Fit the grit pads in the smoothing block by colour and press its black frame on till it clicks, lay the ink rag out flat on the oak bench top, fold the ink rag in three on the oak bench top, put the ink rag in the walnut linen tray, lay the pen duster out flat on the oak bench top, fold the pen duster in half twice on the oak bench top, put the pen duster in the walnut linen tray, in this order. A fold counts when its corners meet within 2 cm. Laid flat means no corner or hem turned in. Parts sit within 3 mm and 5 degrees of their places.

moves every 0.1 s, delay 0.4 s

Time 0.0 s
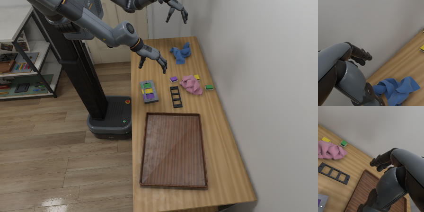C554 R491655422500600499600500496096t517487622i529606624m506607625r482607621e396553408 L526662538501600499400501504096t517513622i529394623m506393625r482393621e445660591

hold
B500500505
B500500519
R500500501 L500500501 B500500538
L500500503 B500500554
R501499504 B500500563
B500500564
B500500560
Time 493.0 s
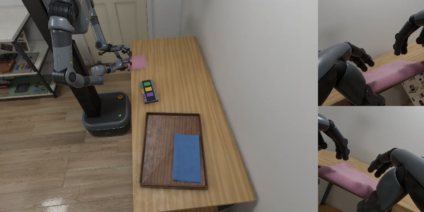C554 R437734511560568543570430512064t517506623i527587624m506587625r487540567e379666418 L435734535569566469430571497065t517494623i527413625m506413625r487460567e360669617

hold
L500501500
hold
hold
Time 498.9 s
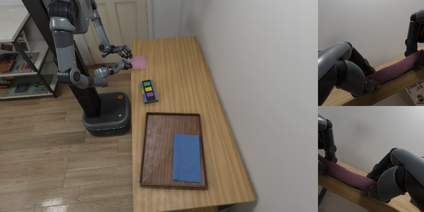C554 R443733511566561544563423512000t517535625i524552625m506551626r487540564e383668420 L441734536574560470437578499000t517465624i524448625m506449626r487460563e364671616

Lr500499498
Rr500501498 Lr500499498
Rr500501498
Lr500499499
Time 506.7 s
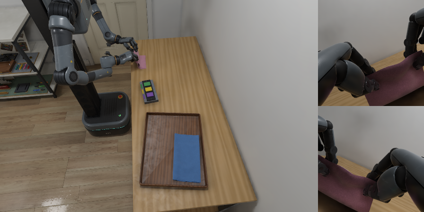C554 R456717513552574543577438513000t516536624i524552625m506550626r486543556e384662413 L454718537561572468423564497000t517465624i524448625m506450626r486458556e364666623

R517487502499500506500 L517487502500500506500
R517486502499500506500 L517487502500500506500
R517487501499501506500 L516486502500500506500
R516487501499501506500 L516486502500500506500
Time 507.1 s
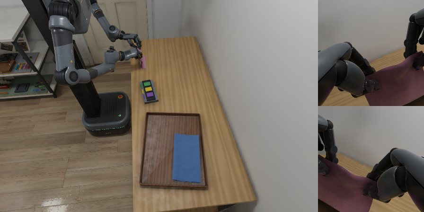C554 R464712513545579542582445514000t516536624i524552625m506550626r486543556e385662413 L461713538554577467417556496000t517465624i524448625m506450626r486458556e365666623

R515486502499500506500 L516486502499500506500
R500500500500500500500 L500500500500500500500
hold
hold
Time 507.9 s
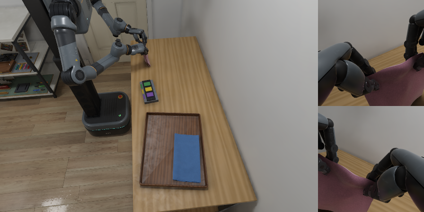C554 R473705514536584541588456515000t516536624i524552625m506550626r486543556e392662413 L470706539545583466411546496000t517465624i524448625m506450626r486458556e372665624

hold
hold
hold
hold
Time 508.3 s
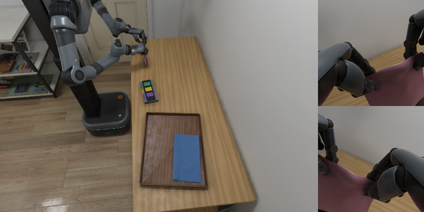C554 R473705514536584541588455515000t516536624i524552625m506550626r486543556e392662413 L470706539545583467412546496000t517465624i524448625m506450626r486458556e372665624

hold
hold
hold
hold
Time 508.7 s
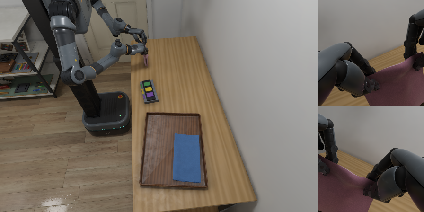C554 R472705514536584541588455515000t516536624i524552625m506550626r486543556e392662413 L470706539545583467412547496000t517465624i524448625m506450626r486458556e372665624

hold
hold
hold
hold
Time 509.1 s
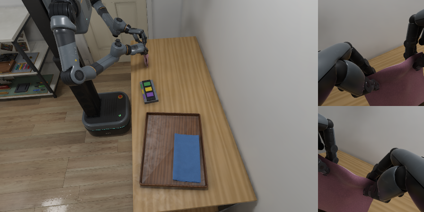C554 R472705514536584541588455515000t516536624i524552625m506550626r486543556e392662413 L470706539545583466412547496000t517465624i524448625m506450626r486458556e372665624

hold
hold
hold
hold
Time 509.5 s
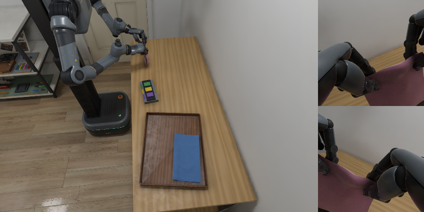C554 R472705514536584541588455515000t516536624i524552625m506550626r486543556e392662413 L470706539545583466412547496000t517465624i524448625m506450626r486458556e372665624

hold
hold
hold
hold
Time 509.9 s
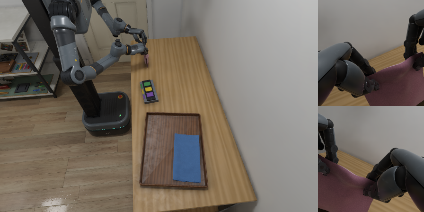C554 R472705514536584541588455515000t516536624i524552625m506550626r486543556e392662413 L470706539545583466412547496000t517465624i524448625m506450626r486458556e372665624

R500499500 L500499500
R501498500
R502497500 L502497500
R503495501500500501500 L503494500500500501500
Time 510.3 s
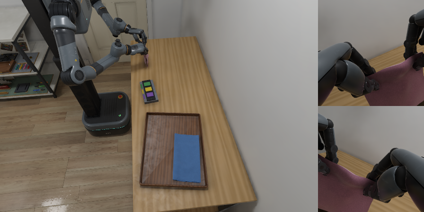C554 R472705514536584541588455515000t516536624i524552625m506550626r486543556e392662413 L470706539545583466412547496000t517465624i524448625m506450626r486458556e372665624

R505492501 L505491501
R507489501500500501500 L506489501500500502500
R508486501500500502500e514493496 L506487500500500502500
R507486501 L506486500500500502500
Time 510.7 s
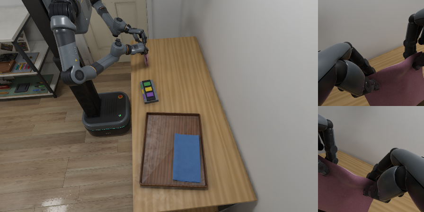C554 R473705514536584541588455515000t516536624i524552625m506550626r486543556e393662413 L470705539545583466412546496000t517465624i524448625m506450626r486458556e372665624

R506486500500500502500 L506486500500499502500
R505487500 L505487501500499502500
R504488501 L503489500
R502492501499500501500 L502493500
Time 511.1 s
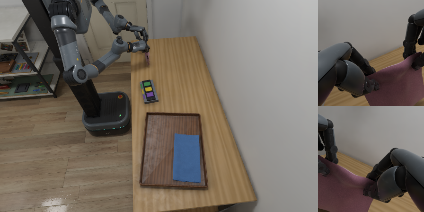C554 R476700515534585541589457515000t516536624i524552625m506550626r486543556e397660412 L472701539543584466410544496000t517465624i524448625m506450626r486458556e376664626

R501495500 L501495500
hold
L500499500500500501500
R500500500
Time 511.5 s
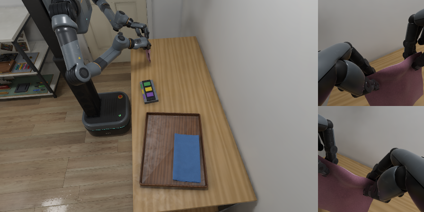C554 R478695515532585541590459515000t516536624i524552625m506550626r486543556e401658411 L474695540541585466409542495000t517465624i524448625m506450626r486458556e379662627

hold
hold
hold
hold
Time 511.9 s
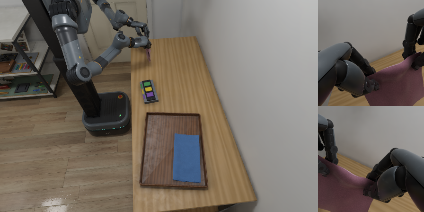C554 R478693515532586540590460515000t516536624i524552625m506550626r486543556e402657411 L475694540541585466409542495000t517465624i524448625m506450626r486458556e380662627

hold
B500500499
B500500494
B500500487
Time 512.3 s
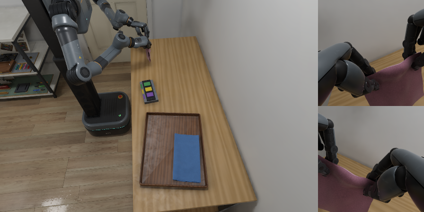C554 R478694515532586540590460515000t516536624i524552625m506550626r486543556e402657411 L475694540540585466409541495000t517465624i524448625m506450626r486458556e380662627

L500500500 B500500479
R500499499 B500500473
B500500467
R500500499 B500500460
B500500454
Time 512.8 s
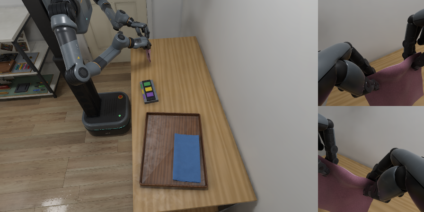C554 R478694513533586539591460513000t516536624i524552625m506550626r486543556e400657410 L475694537540585465409541497000t517465624i524448625m506450626r486458556e382662627

L501499499 B500500448
B500500443
B500500438
B500500434
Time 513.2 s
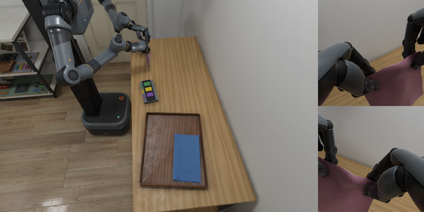C554 R477693500537586536591460503000t516536624i524552625m506550626r486543556e390657407 L476694525536585461409541507000t517465624i524448625m506450626r486458556e392662624

R499500499 B500500429
R500499501 B500500506
hold
R501500502
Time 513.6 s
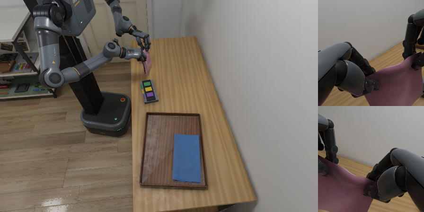C554 R472694481542586529591460488000t516536624i524552625m506550626r486543556e371657404 L476694505529585456412541522000t517465624i524448625m506451626r486458556e409662618

hold
hold
hold
hold
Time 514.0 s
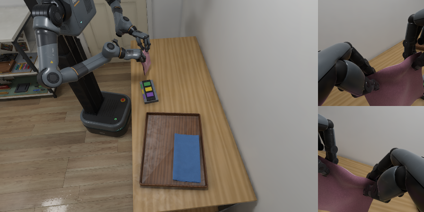C554 R472693482542586529591460488000t516536624i524552625m506550626r486543556e369657404 L476694506529585456412541522000t517465624i524448625m506451626r486458556e411662617

hold
hold
hold
hold
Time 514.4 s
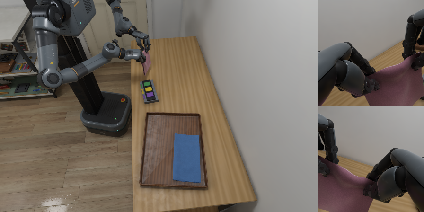C554 R472694481542586529591460488000t516536624i524552625m506550626r486543556e369657404 L476694505529585456412541522000t517465624i524448625m506451626r486458556e411662617

hold
hold
hold
hold
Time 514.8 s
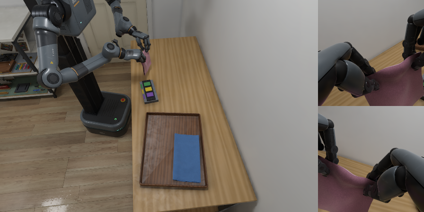C554 R472694481542586529591460488000t516536624i524552625m506550626r486543556e369657404 L476694505529585456412541522000t517465624i524448625m506451626r486458556e411662617

hold
B500500499
B500500495
B500500487
B500500478
B500500470
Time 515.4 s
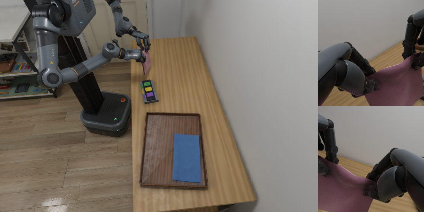C554 R472694481542586529591460488000t516536624i524552625m506550626r486543556e369657404 L476694505529585456412541522000t517465624i524448625m506451626r486458556e411662617

B500500463
R499500499 L499500499 B500500456
B500500449
L500500499 B500500442
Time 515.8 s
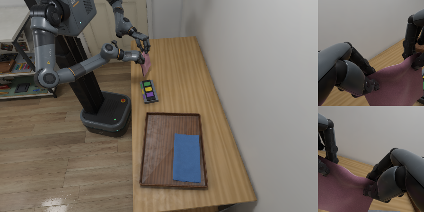C554 R470694476543586527590460484000t516536624i524552625m506550626r486543556e365657404 L475694500527585455413541526000t517465624i524448625m506451626r486458556e415662615

B500500436
L499500499 B500500431
R499500499 B500500426
B500500423
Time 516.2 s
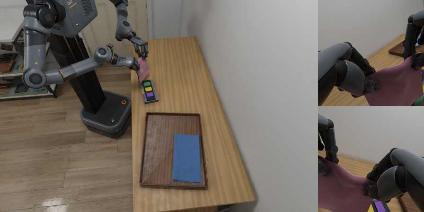C554 R463694461547586521587460471000t517536624i524552625m506549626r486543556e350657404 L472694484520585451417541538000t517465624i524448625m506451626r486458556e427662607

B500500420
B500500418
B500500507
hold
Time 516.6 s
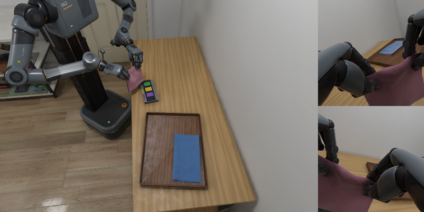C554 R449694441550586511579460454000t517536624i524552625m506549625r486543556e327657409 L462694462510585448427541554000t517465624i524448625m506451626r486458556e443663592

hold
hold
hold
hold
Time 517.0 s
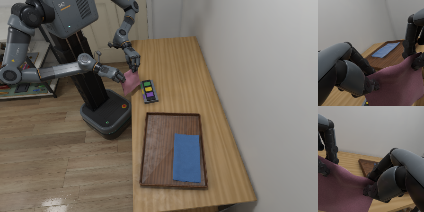C554 R446694438550586509577460451000t517536624i524552625m506549625r486543556e319657412 L460694458507585448429541557000t517465624i524448625m506451626r486458556e448663586

hold
hold
hold
hold
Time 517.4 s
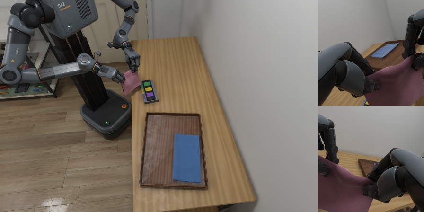C554 R445694437551586509577460450000t517536624i524552625m506549625r486543556e319657412 L459694457507585448430541558000t517465624i524448625m506451626r486458556e448663586

hold
hold
hold
hold
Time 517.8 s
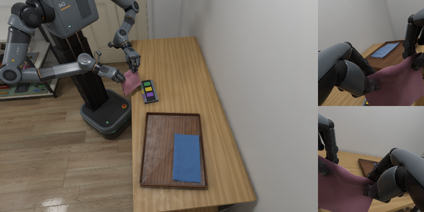C554 R445694437550586508577460450000t517536624i524552625m506549625r486543556e319657412 L459694457507585448430541558000t517465624i524448625m506451626r486458556e449663586

hold
hold
hold
hold
B500500498
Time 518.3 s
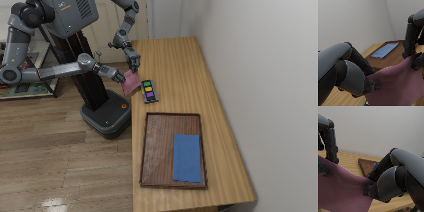C554 R445694437550586508577460450000t517536624i524552625m506549625r486543556e319657412 L459694457507585448430541558000t517465624i524448625m506451626r486458556e449663585

B500500491
B500500480
B500500468
R499500499 L499500499 B500500458
B500500448
L499500499 B500500440
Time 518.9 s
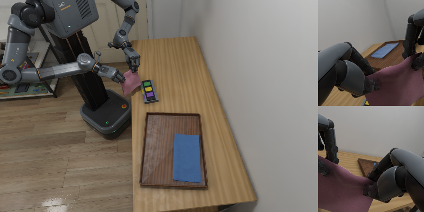C554 R445694436550586508576460450000t517536624i524552625m506549625r486543556e318657412 L459694456507585448430541558000t517465624i524448625m506451626r486458556e449663585

R499500500 B500500433
B500500428
B500500424
R499499500 L499499500 B500500421
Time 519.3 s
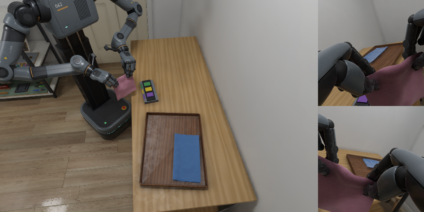C554 R434694427551586502570460441000t517536624i524552625m506549625r486543556e305657418 L451694445500585447437541566000t517465624i524448625m506451626r486458556e456663574

B500500420
L501500501 B500500506
R504500502 L504500502
hold
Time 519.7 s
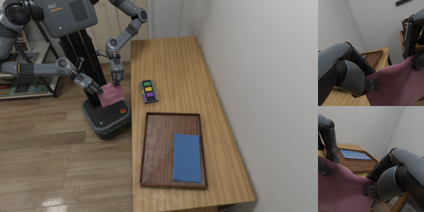C554 R413694414550586491556460427000t517536624i524552625m506549625r486543556e285657432 L433694428489585449453541578000t517465624i524448625m506451626r486458556e466663552

B500500498
hold
hold
hold
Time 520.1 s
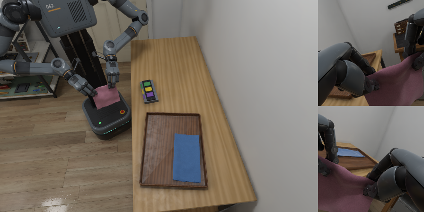C554 R409694412550586489553460425000t517536624i524552625m506549625r486543556e282657435 L430694425487585449456541580000t517465624i524448625m506451626r486458556e467663548

hold
hold
hold
hold
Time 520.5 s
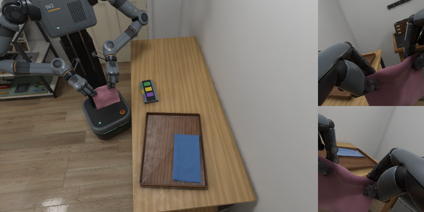C554 R409694412550586489553460425000t517536624i524552625m506549625r486543556e282657435 L429694425488585449456541580000t517465624i524448625m506451626r486458556e467663548

hold
hold
hold
hold
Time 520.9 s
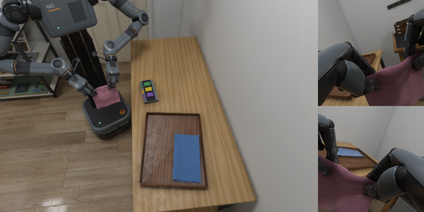C554 R409694412550586489553460425000t517536624i524552625m506549625r486543556e282657435 L429694425487585449456541580000t517465624i524448625m506451626r486458556e467663548

R500500500 L499500499
R501500501 L498500499
R502500502 L498500499
R502500501 L498500499
